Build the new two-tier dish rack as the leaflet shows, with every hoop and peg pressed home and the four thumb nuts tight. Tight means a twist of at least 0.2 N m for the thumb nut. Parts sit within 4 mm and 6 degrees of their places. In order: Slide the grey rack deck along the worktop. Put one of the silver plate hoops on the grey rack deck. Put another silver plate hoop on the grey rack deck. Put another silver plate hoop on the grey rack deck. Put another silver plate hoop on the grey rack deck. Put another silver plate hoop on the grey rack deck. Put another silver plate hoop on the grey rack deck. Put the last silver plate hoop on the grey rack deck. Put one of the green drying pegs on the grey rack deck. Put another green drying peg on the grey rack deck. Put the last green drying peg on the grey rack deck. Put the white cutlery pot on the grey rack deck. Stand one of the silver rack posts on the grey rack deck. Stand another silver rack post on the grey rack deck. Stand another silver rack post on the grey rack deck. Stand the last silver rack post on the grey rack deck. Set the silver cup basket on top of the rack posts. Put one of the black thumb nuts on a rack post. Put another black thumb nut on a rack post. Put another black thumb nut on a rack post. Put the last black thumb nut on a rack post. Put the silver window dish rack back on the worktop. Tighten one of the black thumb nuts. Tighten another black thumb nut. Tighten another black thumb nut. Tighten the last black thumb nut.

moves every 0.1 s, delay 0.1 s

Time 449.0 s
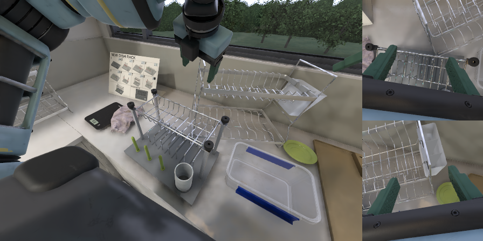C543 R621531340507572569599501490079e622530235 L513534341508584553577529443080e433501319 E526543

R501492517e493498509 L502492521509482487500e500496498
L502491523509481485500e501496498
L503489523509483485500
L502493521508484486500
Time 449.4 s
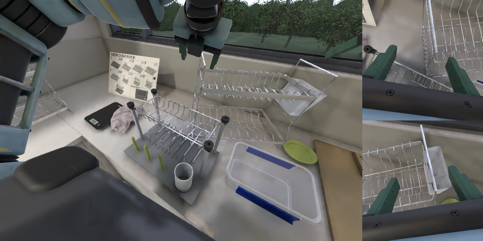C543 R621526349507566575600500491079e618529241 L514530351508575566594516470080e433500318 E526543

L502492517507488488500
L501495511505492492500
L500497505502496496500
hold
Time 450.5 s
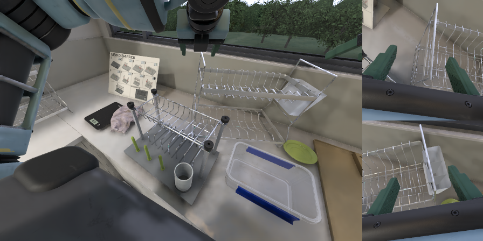C543 R621527348507566575600500491079e618529241 L515526358507566574600500491080e434500319 E526543

hold
R503507505501499501475 L507504504501499502475
R507514510501499503500 L514508508501497504500
R509519513500499504500 L515510509500497504500
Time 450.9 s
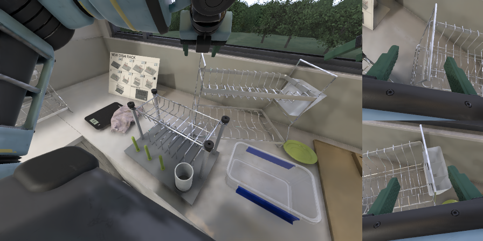C543 R622529350506566575600501492071e619530241 L517528360505566575600502492068e436500319 E526543

R509518513500498503500 L512509509500498503500
R506516512501498502500 L505508509501499502500
R504514510501499502500 L501508508
R502510510 L500508508
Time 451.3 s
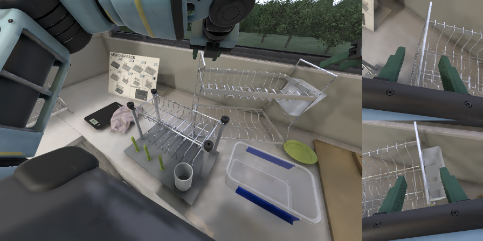C543 R625536355501566575600506494054e616533244 L521531363500566576600507495055e444502320 E526543

R501508509 L500507508e499502501
R500508508 L500506508e499502501
R500508508 L500506508e500503502
R500507508 L500507508
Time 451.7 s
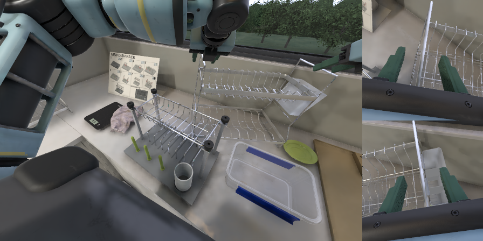C543 R626540359500565576600506494054e614535247 L521534367500566576600507495055e444503321 E526543

R500508508 L500507507
R500508509 L500505505
R500506508
R500503504
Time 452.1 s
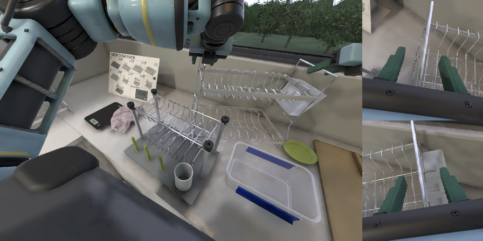C543 R626544363500565576600506494054e611536250 L521537370500566575600507495055e444505322 E526543

R500501501
hold
hold
R500500500500500500460 L500500500500500500460
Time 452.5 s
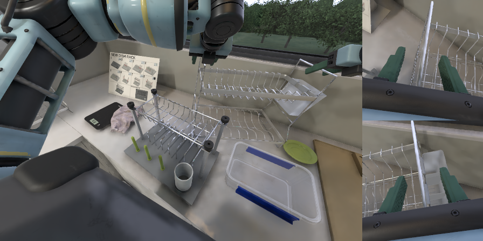C543 R626544364500565576600506494054e610536252 L521537370500566576600506495055e444505322 E526543

R500500500500500500460 L500500500500500500460
R501500500500500500460 L500500500500500500460
R501500500500500500464 L500500500500500500460
hold
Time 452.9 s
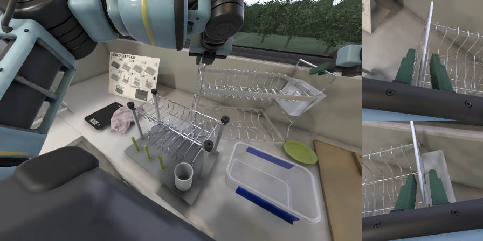C543 R626544364500565576600506494014e610536252 L521537370500566576600506495018e444505322 E526543

R500500500
hold
hold
R499498500 L498499500
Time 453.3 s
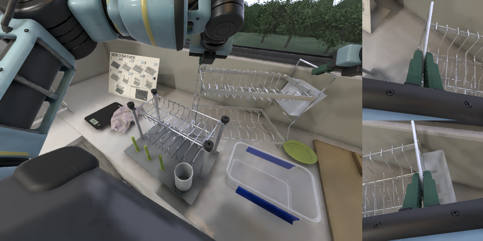C543 R626544364500565576600506494005e610536252 L521537370500566576600506495005e444505322 E526543

R498496500500500499500 L497499500499500499500
R496492500 L495498500
R495489500500500498500 L494497499500500498500
R494486500500500497500 L493496499501500497500
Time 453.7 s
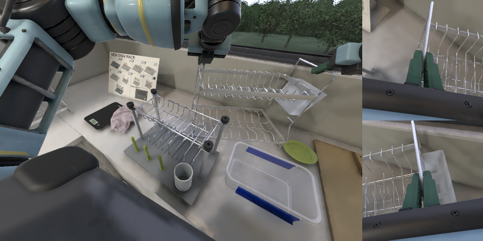C543 R625543364501566575600505494005e609535252 L520537370501567575600505494005e443505321 E526543

R493486501 L493495499501500497500
R494486500501500498500 L493496499
R494487499501500498500 L494496500501500498500
R495490499501500498500 L495497500
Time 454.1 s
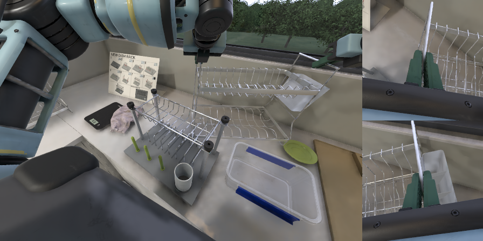C543 R622538364503567575600501494005e607532253 L517536370503566575600502495005e439506322 E526543

R496493500 L496497500500500499500
hold
hold
hold
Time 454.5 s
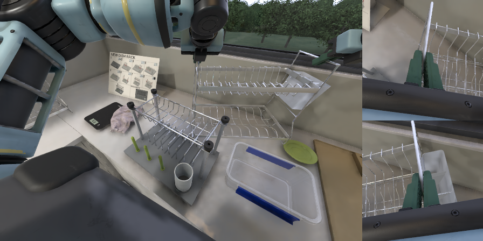C543 R621536364504567574600500494005e607530253 L516536370504567575600500494005e437506322 E526543

L500498498
hold
R499497498
hold
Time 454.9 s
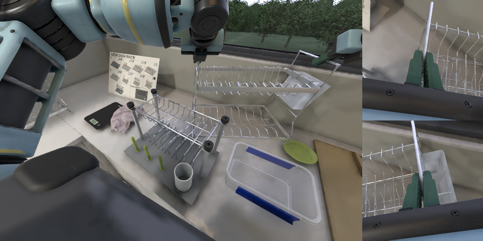C543 R621536364504567574600500494005e607530253 L516536370504566575600500495005e437506322 E526543

hold
hold
R501497497502501500500 L502498500500501500500
R504497494502502500500 L505498502500502500500
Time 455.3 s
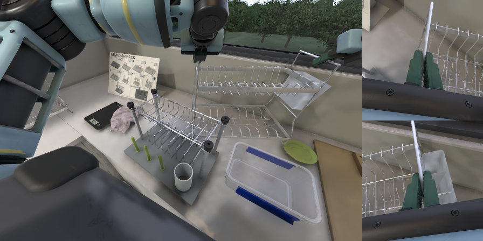C543 R621536364504567575600500494005e607530253 L516536370504567575600500494005e437506322 E526543

R508498492501503500500 L509499503500503500500
R509498490501504500500 L511499504501504500500
R509498489501504500500e512499488 L511497506501505500500
R507498489501505500500 L510497508501505500500e503501500
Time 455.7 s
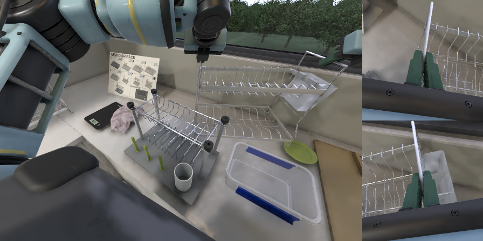C543 R624536361509566575599500488005e610531250 L520536372508566574599500489005e438507322 E526543

R504497490501505500500 L506497510501505499500e500500500
R500497491501505500500 L503496512501505499500
R498499493500505500500 L502498512500505500500
R498499495500504500500 L501498513500505500500
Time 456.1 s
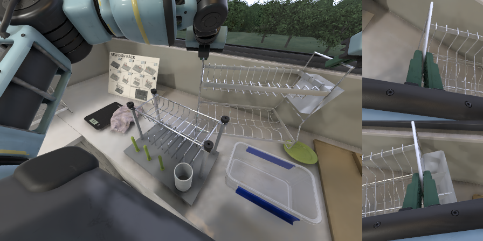C543 R626536357515566574598500480005e614531246 L523535378515566573598500480005e439507323 E526543

R497497496500504499500 L500498512501504500500
R496497496501503499500 L499498510501504500500
R496497496500502500500 L499498508501503500500
R496498498500501500500 L498498506501502500500
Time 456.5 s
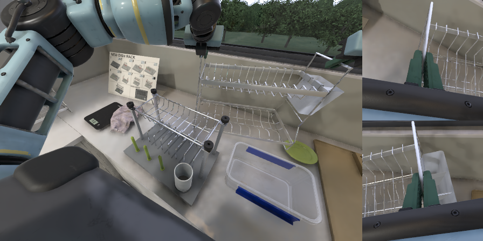C543 R625535356520566573596500474005e615531245 L523535383520566572596500474005e438510324 E526543

L498499504
L499498501
hold
hold
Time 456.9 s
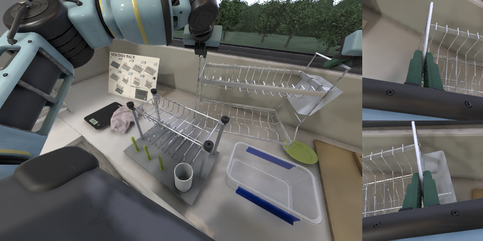C543 R624536356521566572596500473005e615530245 L523535384520567572596500472005e438510324 E526543

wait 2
L498497499
hold
L499497498
hold
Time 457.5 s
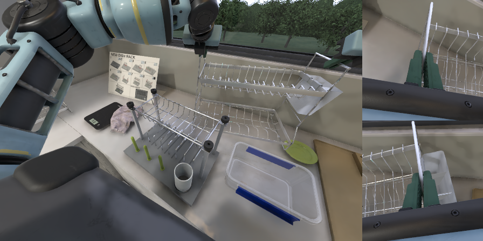C543 R624536356521566572596500473005e615530245 L523535384520567572596500473005e438510324 E526543

R500498498
hold
R498498499500500500500 L498498502501501499500
R496498500500501500500 L496497505
R493497501501502500500 L493498509501502500500
R491497502501502500500 L492498511501502500500
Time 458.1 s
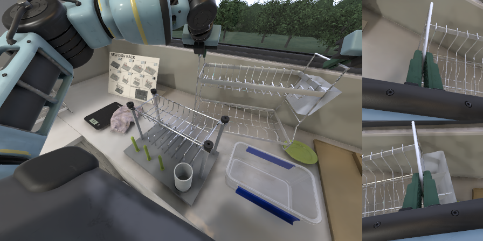C543 R623536356521566572596500472005e614530246 L522535385521566572596500472005e437511324 E526543

R489498503500502500500 L491499514501503500500
R487498504500503500500 L490499516501503500500
R485499505501503500500 L489499518501503499500e493503501
R484499506501503500500 L488498519501503499500e493503501
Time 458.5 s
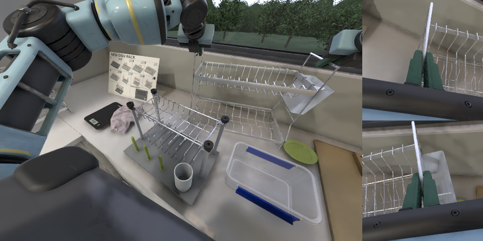C543 R618536358524566571595500467005e612530248 L519535392524566571595500467005e434513325 E526543

R482499507500503499500 L487498519501503500500e494505502
R481497507500503499500 L486499521501504500500e494505502
R480499507501503500500 L485501522501504500500
R479500508501503500500 L485501521501504500500
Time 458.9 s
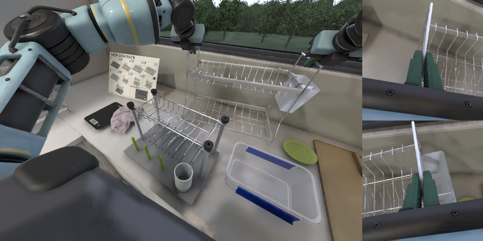C543 R611537361529566569592500462005e607529252 L514536401529566569592500462005e432515326 E526543

R477499509500503500500 L483500522501503500500
R475498510500503500500 L481499523501503500500
R472499512501503500500 L479499525501504500500
R470500514501503500500 L478499527501503499500
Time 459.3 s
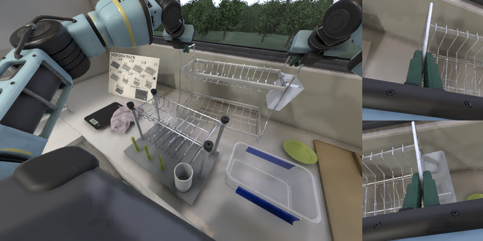C543 R601537366533566567590500456005e600528258 L506537411533566567590500456005e430519327 E526543

R471500514501503499500 L478500526501503499500
R472500513501503499500 L479499524501503500500
R476500510500502500500 L482499520501502500500
R480500507500502500500 L485500516500502500500
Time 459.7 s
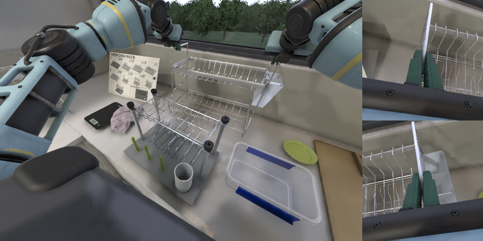C543 R589538372537566565587500451005e587527265 L497538424537566566587500451005e431523328 E526543

R485501505 L489501512
R490501504 L492501508501500500500
R494503502501500499500 L495503504501500500500
R496505500e501499500 L497505501
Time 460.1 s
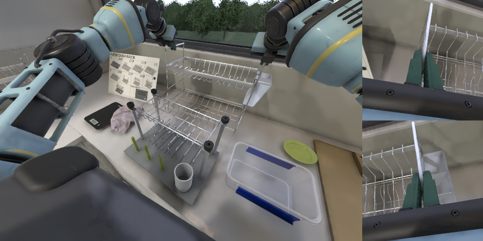C543 R582540376538566564586500449005e579527269 L492539430539566564586500449005e435525329 E526543

R498507499 L499506499e497500501
R500506498 L500507498e497500501
R500504498e504505501 L500504498e498501501
Re502507502 Le501501501
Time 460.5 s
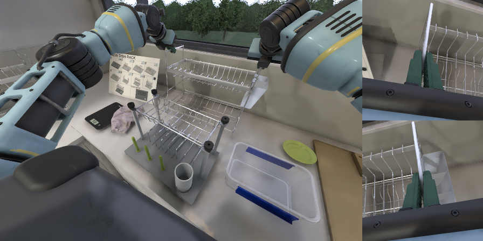C543 R582545377539566564586500448005e580529269 L492544431539565565586500449005e433527330 E526543

hold
R500501502
hold
hold
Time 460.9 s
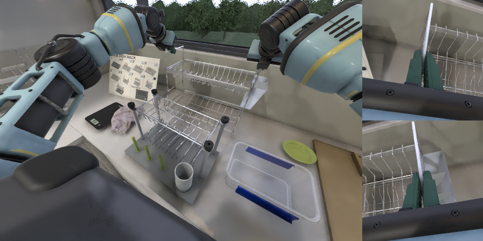C543 R582544376539565565586499449005e580529269 L491543430539565565586500449005e432527330 E526543

R500503501499500501540 L500504501498500501540
hold
L501502501499500500500
hold
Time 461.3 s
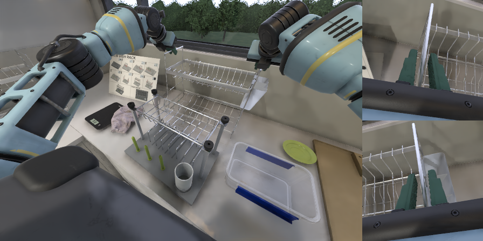C543 R582545377539566564586500449034e580529269 L491544430538567564586500449034e434527330 E526543

hold
L499499500
hold
hold
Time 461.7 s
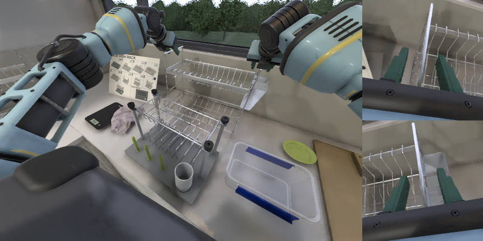C543 R582545377539566564586500449045e580529270 L491544431539566564586500449045e434527330 E526543

hold
hold
hold
hold
R500500501 L501500501
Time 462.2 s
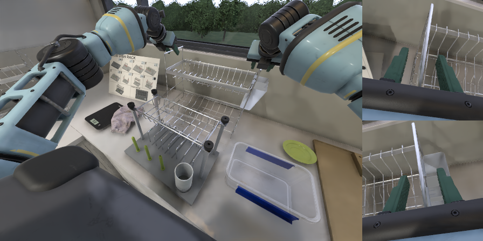C543 R582545377539566564586500449045e580529269 L491544431539566564586500449045e434527330 E526543

hold
hold
hold
hold
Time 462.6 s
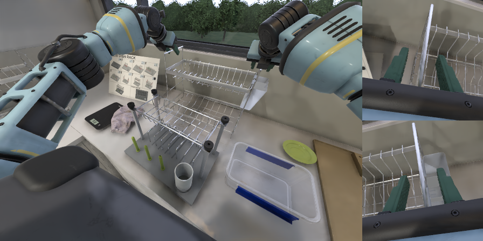C543 R581545377539566564586500449045e580529270 L491544431539566564586500449045e434527330 E526543

hold
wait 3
R500498499 L499499499
R496491492 L494491492
R491483484 L489483483
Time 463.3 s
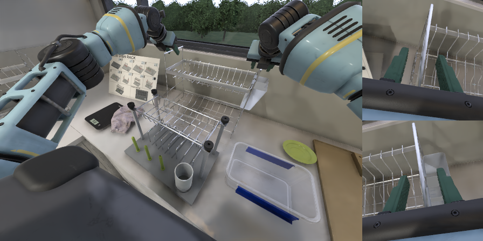C543 R581545377539566564586500449045e580529269 L491544431539566564586500449045e434527330 E526543

R488479479 L486478477
R488480478 L485476474500500500493e470488491
R502484475e523490487 L486476471496500502500e477484490
R517490470 L485479466492500505500e484483490
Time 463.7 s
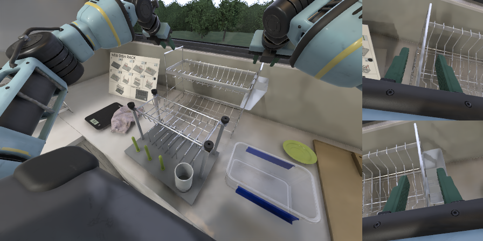C543 R577536368539566565586500449045e585525266 L486534421538566565586500449039e421522327 E526543

R532495469 L486486458488501507500
R540504470 L484501451484501510500
R541506471e539507472 L482508444481500511500
R540509471499499500460e537506469 L481514438479500512500
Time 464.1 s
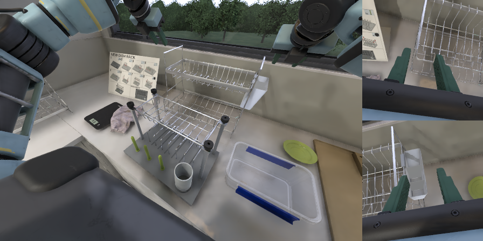C543 R588533355539566565586500449045e602525256 L478529403531579552586500448038e413516323 E526543

R538517473496495499460 L480518435479500512500
R535526476492491498460 L479519434479500513500e483500492
R528531483489488498470 L478518436479500513500e484500492
R522536489488486497500 L478516439479500512500e486501493
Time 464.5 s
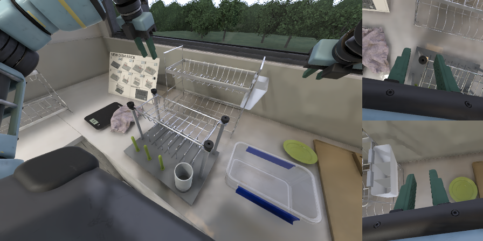C543 R607542342534570563590494458008e619531241 L468537372513597523586501449038e403516318 E526543

R520543492487483497500 L481513451483500509500e489502495
R521548492485482497500 L487510465487500507500
R522549490484481496500 L494505481
R522549489484480496500
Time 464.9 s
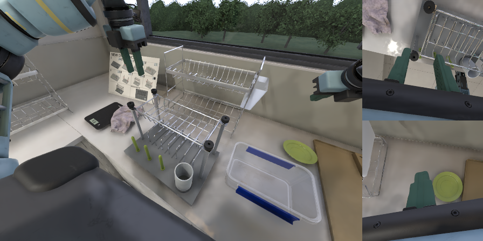C543 R615559338524580555597485481000e622537237 L462542354501600503586500449038e400517316 E526543

R521548488485481496500
R521548487485481496500
R522548488484481496500
R522547489484481496500e495510508 L500500500499500500500
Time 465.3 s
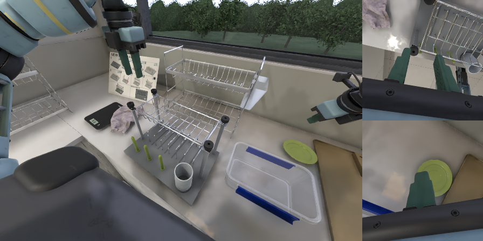C543 R624581333514590541596478515000e624545235 L461542352500600501586500449038e399517316 E526543

R521544490485481496500
R520538491487483496500
R515531492490487497500
R511521495493491498500
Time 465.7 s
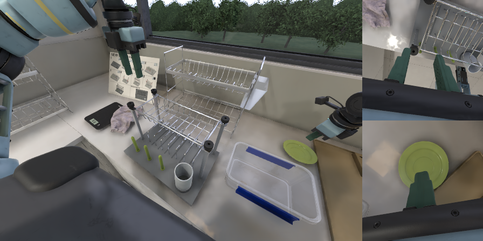C543 R634601329511597522587480546000e621550239 L461542352500600500586500449038e399517316 E526543

R506511497 L500500500
R502503499499499499500
R500500500
hold
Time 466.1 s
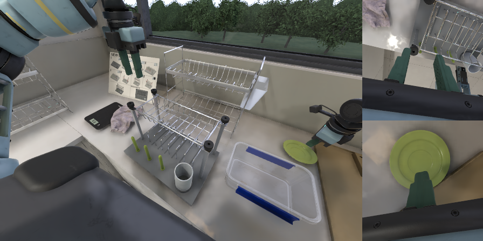C543 R637607327511598517582482554000e619552241 L461542352500600500586500449038e399517316 E526543

hold
R501510501
R503520502
R503525503
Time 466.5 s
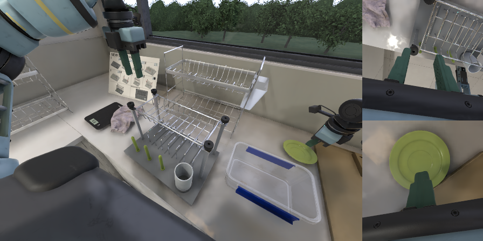C543 R637610327511598517582481554000e619554242 L461542352500600500586500449038e400517316 E526543

R503524503
R502522502
R501519502
R501514501
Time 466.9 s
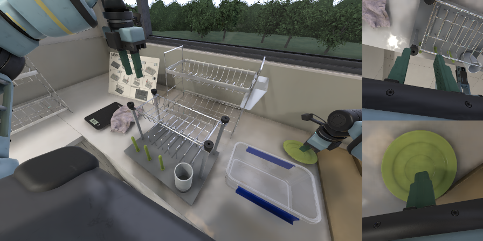C543 R638619328511598517582482554000e617558244 L461542352500600500586500449038e399517316 E526543

R500510500
R500507500
R500507500
hold
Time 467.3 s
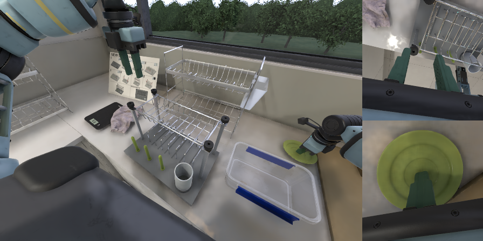C543 R638624329511598517582481554000e616560244 L461542352500600500586500449038e399517316 E526543

hold
hold
R494503502
R488502505e498498504
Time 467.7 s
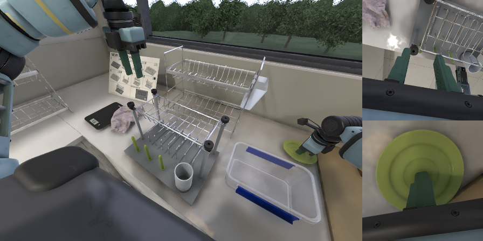C543 R638624329511598517582481554000e616561245 L461542352500600500586500449038e400517316 E526543

R484502506e497497505
R483502507500500501500e496500505
R483502507e496501506
R483503507
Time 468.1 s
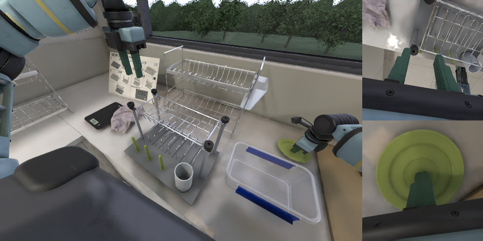C543 R633624331511598517582481554000e614560246 L461542352500600500586500449038e400517316 E526543

R482503508
R482502507
R483502507
R484502507
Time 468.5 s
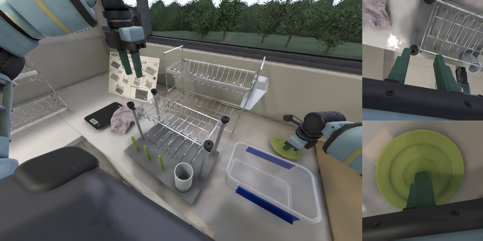C543 R625624334511598517582482554000e612560249 L461542352500600500586500449038e400517316 E526543

R490502505
hold
hold
R499489500499491499500 L498506498500479500500
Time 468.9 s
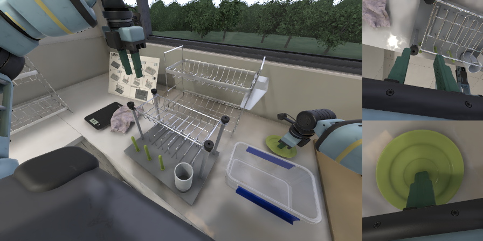C543 R621624336511598517582482554000e610560250 L461542352500600500586500449038e400517316 E526543

R499475499498483497500 L494511495500457500500
R499465500498480496500 L491513494500450500500e487503493
R498464499498480496500 L491514493500450500500e487502492
R493461493498480497500 L491517492500450500500e485506492
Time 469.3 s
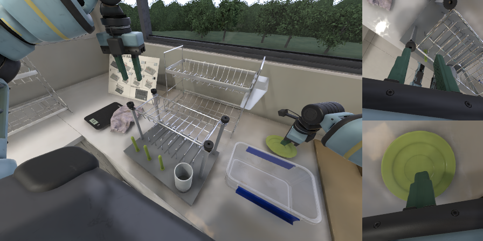C543 R621615336511598517568480570000e612555250 L459546350500600500600500498038e396518314 E526543

R489458486497480497500 L490519492500450500500e485507492
R485455480497480497500 L490517493500449500500
R482456475498480497500e516477481 L491515493500449500500
R483456473498480497500e515477479 L493512494500449500500
